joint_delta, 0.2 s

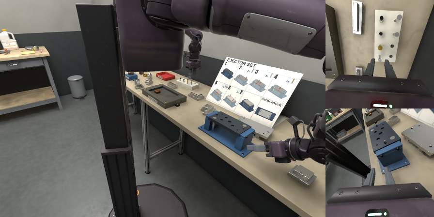R joints 78 41 -131 73 -27 58 -144, 409 -165 67, -39 72 -57, 92 28 -28, 26. L joints 88 80 -119 77 -59 6 28, 391 563 96, 0 0 -100, 88 48 0, 28. Torso joints 916. Base. Camera -7 -592 510, 13 86 -49, 99 -15 1

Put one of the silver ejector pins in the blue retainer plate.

L495498499498506501501500 B500500500
